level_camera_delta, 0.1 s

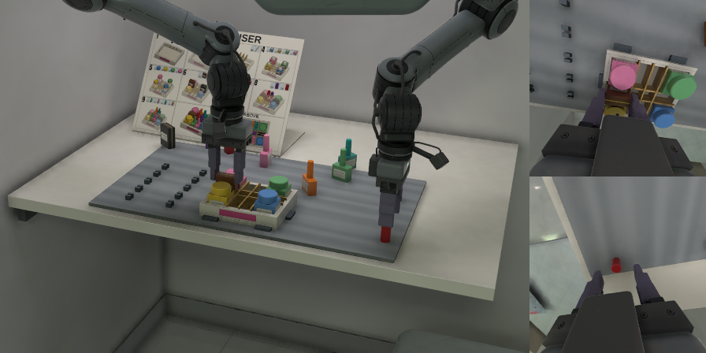R 264 698 1431, 0 100 0, 32 0 95, 56. L -60 687 1572, 0 100 0, 95 0 -32, 43. Base. Camera 767, 1 40 92, 100 -3 0

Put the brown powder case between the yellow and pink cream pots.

R500500500 L500505500500500500490 B500500500
